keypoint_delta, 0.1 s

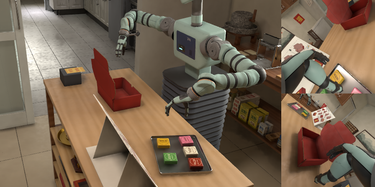R -87 680 1836, -5 98 -17, -31 -18 -93, 61, tips 13 3 105, 17 76 106, 3 77 105. L 199 733 1241, -6 100 2, 100 6 -6, 70, tips 12 2 105, 18 -80 105, 4 -81 105. Base. Camera 877, 2 46 89, 100 -5 0

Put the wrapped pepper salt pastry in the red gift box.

R500500500501501504498499496t500500500i500500500m500499500 L524511457512498504503503488t500500500i500499500m500499500 B500500500
